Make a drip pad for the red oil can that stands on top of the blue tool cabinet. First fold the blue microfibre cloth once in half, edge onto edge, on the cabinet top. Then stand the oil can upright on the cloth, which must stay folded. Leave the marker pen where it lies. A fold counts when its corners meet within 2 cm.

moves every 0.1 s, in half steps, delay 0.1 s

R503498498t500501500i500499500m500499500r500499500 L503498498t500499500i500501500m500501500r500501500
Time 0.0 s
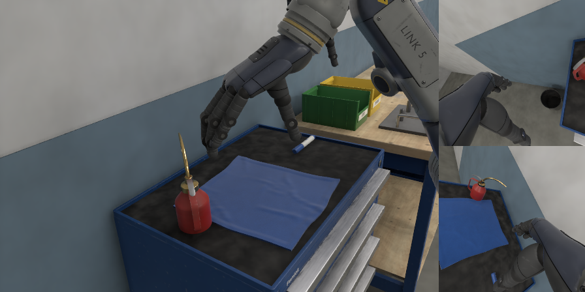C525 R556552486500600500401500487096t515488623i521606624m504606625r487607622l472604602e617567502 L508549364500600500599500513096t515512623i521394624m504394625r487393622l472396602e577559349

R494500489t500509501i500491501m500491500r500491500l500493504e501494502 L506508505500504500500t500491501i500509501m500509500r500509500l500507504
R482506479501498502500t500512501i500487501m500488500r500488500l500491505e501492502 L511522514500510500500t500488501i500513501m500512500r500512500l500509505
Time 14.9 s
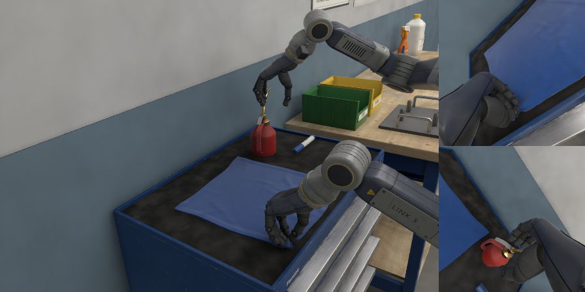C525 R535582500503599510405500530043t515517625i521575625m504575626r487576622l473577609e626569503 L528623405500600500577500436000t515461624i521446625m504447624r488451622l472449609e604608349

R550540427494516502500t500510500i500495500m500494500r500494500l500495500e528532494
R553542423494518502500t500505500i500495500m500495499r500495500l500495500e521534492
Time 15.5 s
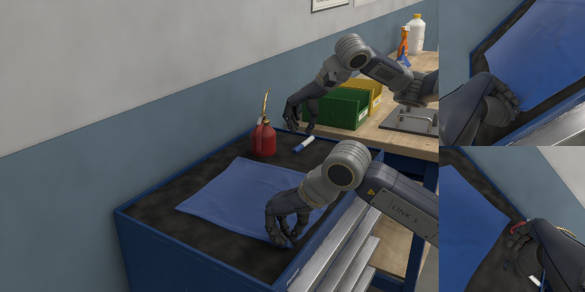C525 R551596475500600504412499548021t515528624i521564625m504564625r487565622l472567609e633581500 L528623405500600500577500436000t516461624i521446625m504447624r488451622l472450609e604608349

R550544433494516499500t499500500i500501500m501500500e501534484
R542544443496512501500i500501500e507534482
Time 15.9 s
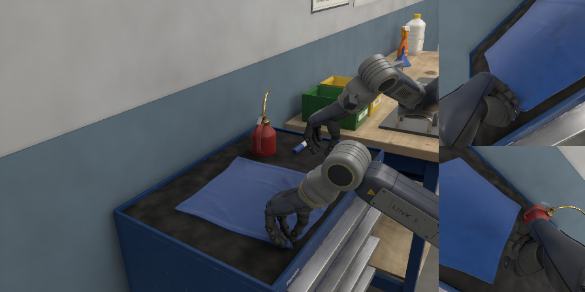C525 R560605463500600500417500556018t515530624i521564625m504564625r487565622l473567609e634586497 L528623405500600500577500436000t516461624i522446625m504447624r488452622l472450609e604608349

R526542481e532522486
R518530487e523514490
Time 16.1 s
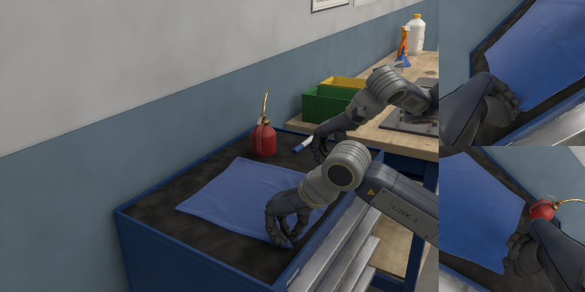C525 R563611460500600500418500557020t515530624i521564625m504564625r487565622l473567609e637590495 L528623405500600500577500436000t516461624i521446625m504447624r488452622l472450609e604608349

R508516491500500500500
hold
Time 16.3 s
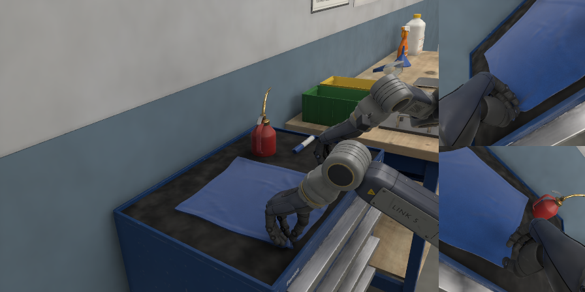C525 R565615458500600500418500557020t515530624i521564625m504564625r487565622l473567609e640592493 L528623405500600500577500436000t516461624i521446625m504447624r488452622l472450609e604608349

hold
hold
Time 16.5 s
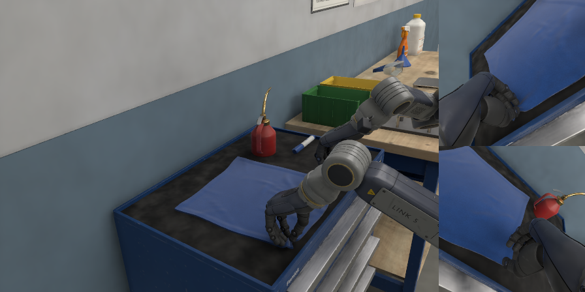C525 R565615458500600500418500557020t515530624i521564625m504564625r487565622l473567609e640592493 L528623405500600500577500436000t516461624i521446625m504447624r488452622l472450609e604608349

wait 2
R503500500
hold
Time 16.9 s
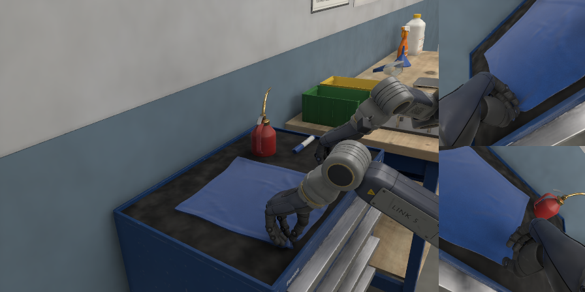C525 R565615458500600500418500557020t515530624i521564625m504564625r487565622l473567609e641592493 L528623405500600500577500436000t516461624i521446625m504447624r488452622l472450609e604608349

hold
R502502499
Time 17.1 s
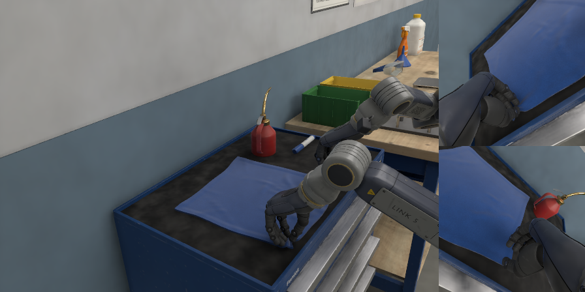C525 R565615458500600500418500557020t515530624i521564625m504564625r487565622l473567609e641592493 L528623405500600500577500436000t516461624i521446625m504447624r488452622l472450609e604608349

R500512500
R497524502
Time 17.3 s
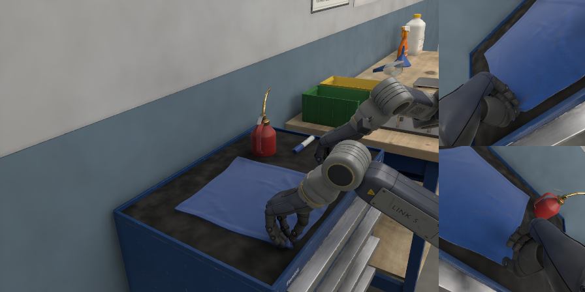C525 R565616458500600500418500557020t515530624i521564625m504564625r487565622l473567609e641592493 L528623405500600500577500436000t516461624i521446625m504447624r488452622l472450609e604608349

R497528502
R499526498
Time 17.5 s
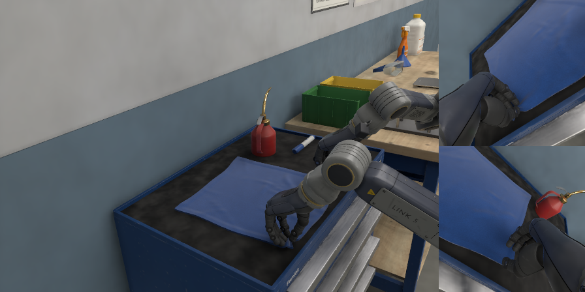C525 R564619459500600500418500557020t515530624i521564625m504564625r487565622l473567609e642593493 L528623405500600500577500436000t516461624i521446625m504447624r488452622l472450609e604608349

R502524499
R502520499
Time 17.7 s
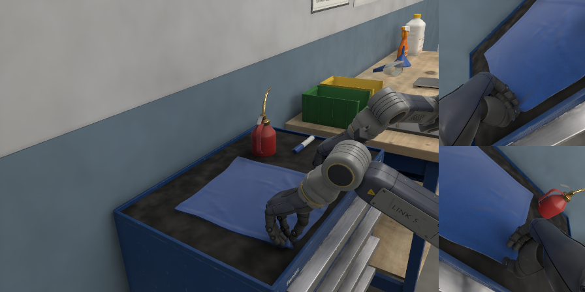C525 R564622459500600500418500557020t515530624i521564625m504564625r487565622l473567609e644593492 L528623405500600500577500436000t516461624i521446625m504447624r488452622l472450609e604608349

hold
R503504498
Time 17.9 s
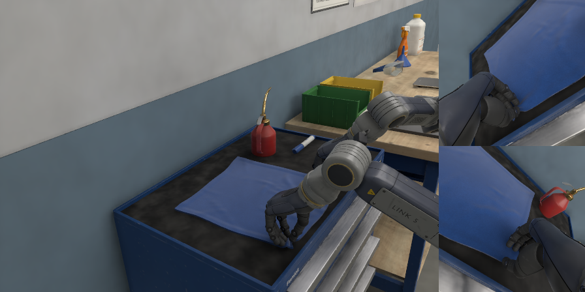C525 R564623459500600500418500557019t515530624i521564625m504564625r487565622l473567609e645594491 L528623405500600500577500436000t516461624i521446625m504447624r488452622l472450609e604608349

Rm500501501
hold
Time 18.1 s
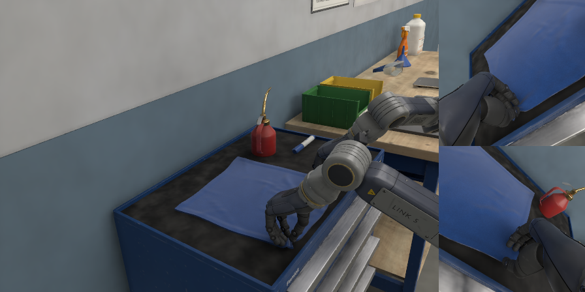C525 R564624459500600500418499557019t515530624i521564625m504564625r487565622l473567609e646594491 L528623405500600501577500436000t516461624i521446625m504447624r488452622l472450609e604608349

Rt500503501i500497501m500497501r500495500l500496500
Rt500504500i500496500m500496500r500494500l500495500
Ri500495500m500495500r500494500l500495500
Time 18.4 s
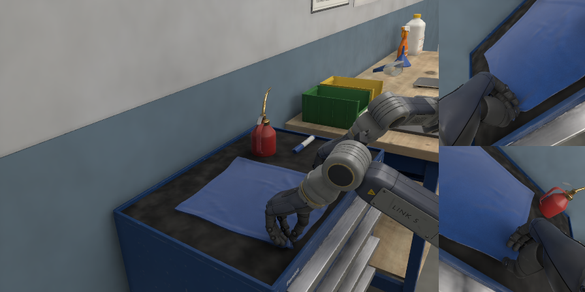C525 R564623459499600500418499557017t515530625i521563626m504563625r487563622l472565609e646594491 L528623405500600501577500436000t516461624i521446625m504447624r488452622l472450609e604608349

Rt500506500i500494500m500495500r500494500l500495500
Rt500504500i500495500m500495500r500494500l500495500
